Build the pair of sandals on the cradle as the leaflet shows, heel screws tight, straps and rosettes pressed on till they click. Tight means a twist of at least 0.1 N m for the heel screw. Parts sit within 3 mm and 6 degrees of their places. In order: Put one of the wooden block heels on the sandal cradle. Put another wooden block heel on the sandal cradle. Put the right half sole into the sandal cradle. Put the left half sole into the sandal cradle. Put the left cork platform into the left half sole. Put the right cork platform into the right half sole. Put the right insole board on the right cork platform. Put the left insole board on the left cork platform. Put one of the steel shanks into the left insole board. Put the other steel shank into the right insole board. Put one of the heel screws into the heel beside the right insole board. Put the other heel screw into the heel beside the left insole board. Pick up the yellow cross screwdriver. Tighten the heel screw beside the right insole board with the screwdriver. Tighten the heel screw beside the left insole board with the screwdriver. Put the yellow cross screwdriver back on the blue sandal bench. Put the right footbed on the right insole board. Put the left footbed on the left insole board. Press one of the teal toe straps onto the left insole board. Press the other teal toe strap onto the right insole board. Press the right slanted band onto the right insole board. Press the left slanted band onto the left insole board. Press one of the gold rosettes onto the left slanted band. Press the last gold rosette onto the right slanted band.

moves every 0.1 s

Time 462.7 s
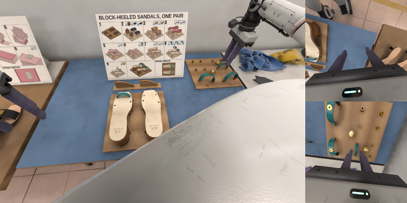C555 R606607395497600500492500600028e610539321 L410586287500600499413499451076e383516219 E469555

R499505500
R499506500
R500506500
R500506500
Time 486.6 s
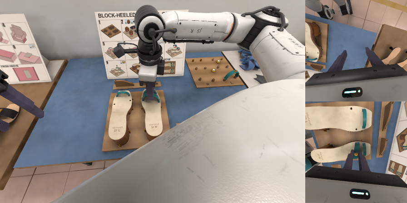C555 R502600327497600500511500599019e574540339 L410583287500600499413499451076e384515219 E469555

hold
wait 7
R500499501
R500498501
hold
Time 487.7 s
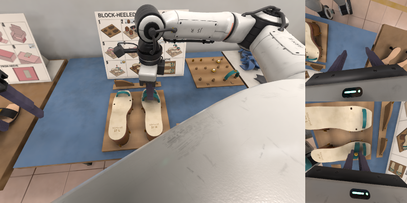C555 R502599327497600500511500599019e574540339 L410583287500600499413499451076e384515219 E469555

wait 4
R499499501
R500500501
hold
R500501501
hold
hold
R500500500
hold
hold
hold
R500500500500500500515
R500500500500500500512
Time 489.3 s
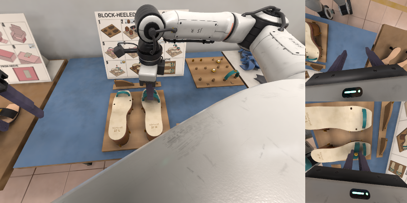C555 R502599327497600500511500599019e574540339 L410583287500600499413499451076e384515219 E469555

hold
hold
hold
hold
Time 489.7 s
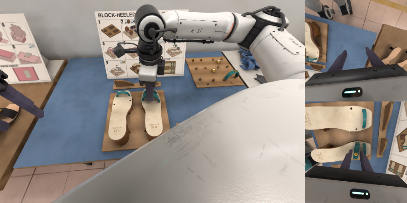C555 R502599327497600500511500599031e574540339 L410583287500600499413499451076e384515219 E469555

hold
hold
R500492500500500500505
R500483500
R501474501500499500500
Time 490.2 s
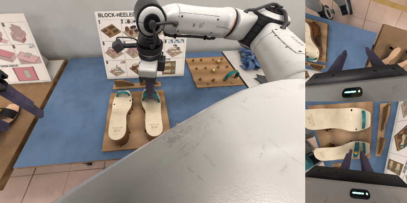C555 R502594327497600500511500599036e574538339 L410583287500600499413499451076e384515219 E469555

R505468503
R517471510500496500500
R529480516500494500500
R537490520499492500500
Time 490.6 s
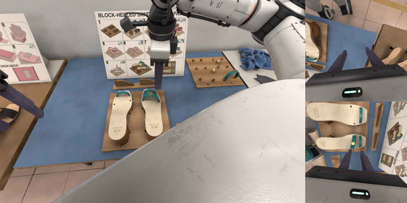C555 R511584332497600500504500600036e581534337 L410583287500600499413499451076e384515219 E469555

R540496522499491500500
R541500523500492499500
R541501523501492499500
R542501522500491499500
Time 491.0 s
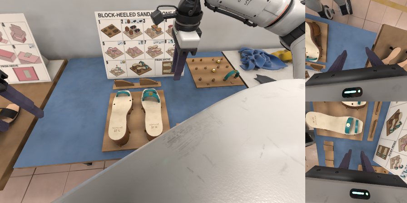C555 R529583343497600500491500600036e597535330 L410583287500600499413499451076e384515219 E469555

R542500522500491499500
R542500522500492500500
R542501521500493500500
R543502519501494499500
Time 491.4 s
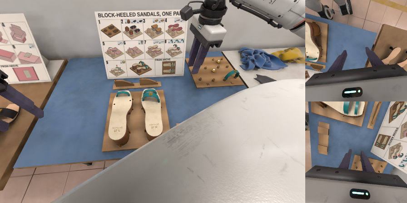C555 R547584353497600499479500598036e609535321 L410583287500600499413499451076e384515219 E469555

R543503518501494499500
R544503517500495499500
R544503517500496499500
R544503516500497500500
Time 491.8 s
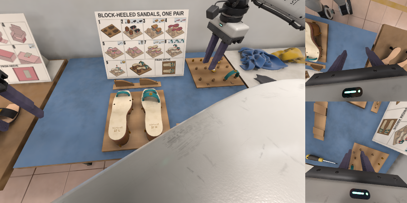C555 R566585360497600499472501596036e618534312 L410583287500600499413499451076e384515219 E469555

R544503514500498500500
R545504512
R545505510
R546505510
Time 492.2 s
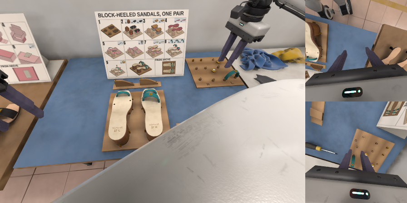C555 R586587366497600498471501596036e623533305 L410583287500600499413499451076e384515219 E469555

R546505511
R545507511e507502490
R542510510
R531516507
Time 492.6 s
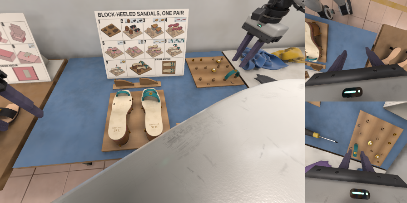C555 R605590371497600498471501596036e625533301 L410583287500600499413499451076e384515219 E469555

R518522504
R508522502
R503517501
R501509500
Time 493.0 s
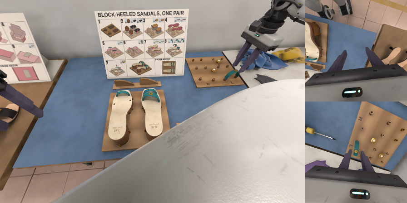C555 R608599371497600498471501596036e626533300 L410583287500600499413499451076e384515219 E469555

hold
hold
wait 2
R500501500
R500503500
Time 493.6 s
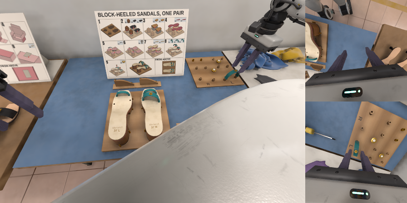C555 R608599371497600499471500596036e626533300 L410583287500600499413499451076e384515219 E469555

R500505499
R499506499
R499506499
R500506500
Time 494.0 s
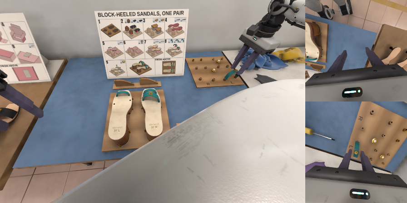C555 R608601371497600499471501596036e626533300 L410583287500600499413499451076e384515219 E469555

R500506500
R499506500
R499505500
R500504500
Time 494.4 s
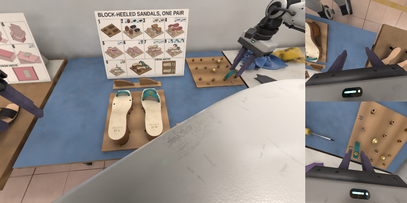C555 R608604371497600499471501596036e626533300 L410583287500600499413499451076e384515219 E469555

R500504500
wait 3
R500500500500500500464
hold
hold
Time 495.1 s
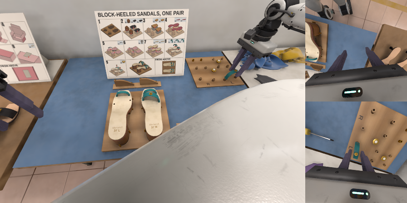C555 R608605371497600499471501596036e626533300 L410583287500600499413499451076e384515219 E469555

hold
hold
hold
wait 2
R500499500
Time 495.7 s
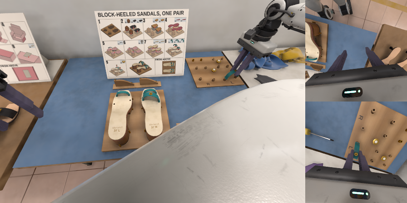C555 R608605371497600499471501596019e626533300 L410583287500600499413499451076e384515219 E469555

R500498500
R500496500
R500494500
R500494500
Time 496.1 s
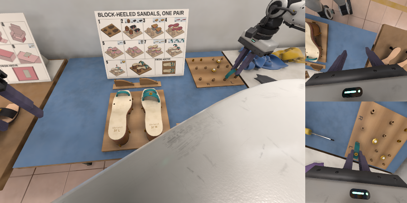C555 R608603371497600499471501596019e626533300 L410583287500600499413499451076e384515219 E469555

R500494500
R500494500
R500495500
R500496500
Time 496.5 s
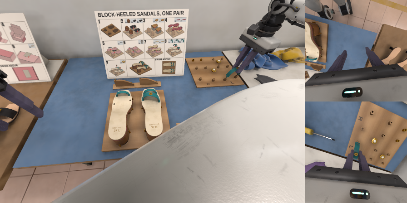C555 R608600371497600499471501596019e626533299 L410583287500600499413499451076e384515219 E469555

R500496500
hold
hold
hold
R500492499
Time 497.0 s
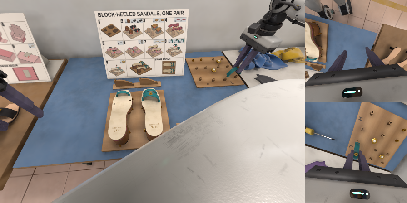C555 R608600371497600499471501596019e626533300 L410583287500600499413499451076e384515219 E469555

R500482499
R499472498
R494467496
R481470493
